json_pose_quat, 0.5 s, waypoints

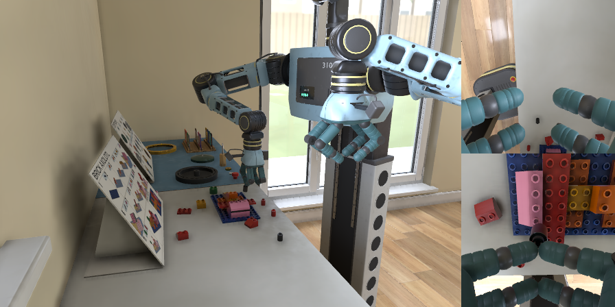R 288 -111 98, 0 0 -100, -35 -94 0, 0, tips 19 -8 109, 19 8 109, -19 7 108, -19 -7 108. L 423 339 318, 0 1 -100, 94 -34 0, 22, tips 19 19 109, 19 -19 109, -19 -19 109, -19 19 109. Base. Camera 941 733 511, -54 -80 -27, -83 56 -1
{"right": {"position": [0.288, -0.111, 0.098], "rotation": [0.000, -0.984, 0.179, 0.000], "gripper": 0.000, "thumb": [0.019, -0.008, 0.109], "index": [0.019, 0.008, 0.109], "middle": [-0.019, 0.007, 0.108], "ring": [-0.019, -0.007, 0.108]}, "left": {"position": [0.423, 0.339, 0.318], "rotation": [0.002, -0.818, -0.576, -0.002], "gripper": 0.022, "thumb": [0.019, 0.019, 0.109], "index": [0.019, -0.019, 0.109], "middle": [-0.019, -0.019, 0.109], "ring": [-0.019, 0.019, 0.109]}, "base": [0.000, 0.000, 0.000]}

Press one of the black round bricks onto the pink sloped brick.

{"right": {"position": [0.289, -0.108, 0.082], "rotation": [0.000, -0.985, 0.171, 0.001], "thumb": [0.019, -0.006, 0.108], "index": [0.019, 0.005, 0.107], "middle": [-0.019, 0.005, 0.108], "ring": [-0.019, -0.006, 0.107]}}
